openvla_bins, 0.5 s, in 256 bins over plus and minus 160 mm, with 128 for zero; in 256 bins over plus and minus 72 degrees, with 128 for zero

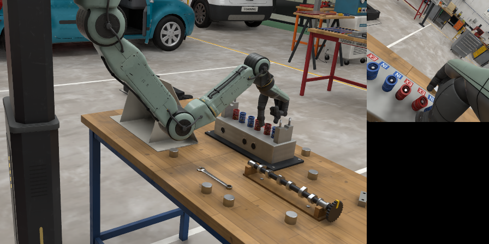R 325 -5 1649, -7 93 35, 82 -15 56, 34, tips 19 20 148, 19 93 150, 8 52 89, -13 49 79. Base. Camera 1549, 7 -93 -35

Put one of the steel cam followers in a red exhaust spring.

182 91 136 127 139 132 76 128 128 128 128 128 128 128 128 128 128 128 128 128 128 128
